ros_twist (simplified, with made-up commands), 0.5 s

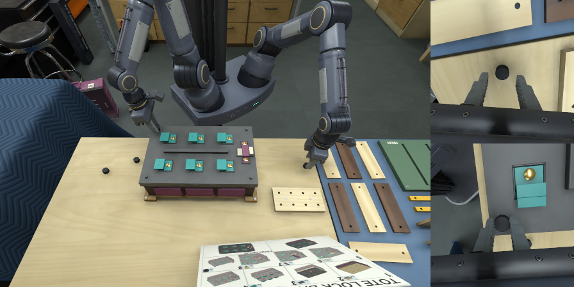R 120 -411 148, 12 18 -98, 81 -58 0, 22. L 536 25 43, 0 0 -100, 63 -78 0, 42. Base. Camera 692 -527 770, -49 33 -81, 57 82 -1

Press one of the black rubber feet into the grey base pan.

right_twist: {linear: {x: 0.001, y: 0.001, z: -0.002}, angular: {x: 0.00, y: 0.00, z: 0.00}}
right_gripper: {position: 0.037}
left_twist: {linear: {x: 0.001, y: 0.001, z: -0.039}, angular: {x: 0.00, y: 0.00, z: 0.00}}
left_gripper: {position: 0.042}
cmd_vel: {linear: {x: 0.000, y: 0.000}, angular: {z: 0.000}}
